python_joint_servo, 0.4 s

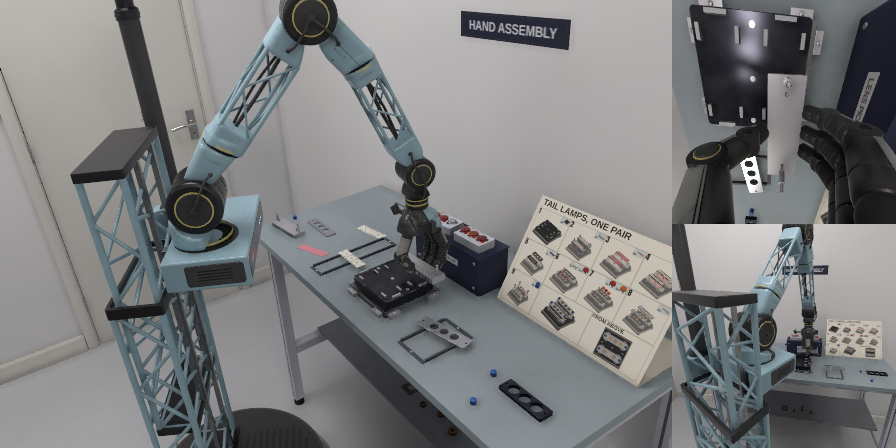R joints -3 34 5 122 -8 23 -16, 601 68 102, 2 -1 -100, 86 51 1, 39, tips 0 -32 175, 30 30 178, 0 30 178, -30 30 178. Torso joints 603. Base. Camera 405 -1268 936, -1 89 -46, 99 -4 -10
arm.servo_j([-0.056, 0.595, 0.086, 2.132, -0.140, 0.404, -0.278])
arm.gripper.move(0.039)
arm.move_thumb(0.000, -0.032, 0.175)
arm.move_index(0.030, 0.030, 0.178)
arm.move_middle(0.000, 0.030, 0.178)
arm.move_ring(-0.030, 0.030, 0.178)
torso.move(0.603)
base.move(0.000, 0.000, 0.000)

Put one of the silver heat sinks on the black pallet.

arm.servo_j([-0.152, 0.590, 0.081, 2.190, -0.121, 0.360, -0.188])
arm.gripper.move(0.024)
arm.move_thumb(0.000, -0.014, 0.170)
arm.move_index(0.030, 0.021, 0.175)
arm.move_middle(0.000, 0.021, 0.176)
arm.move_ring(-0.030, 0.021, 0.176)
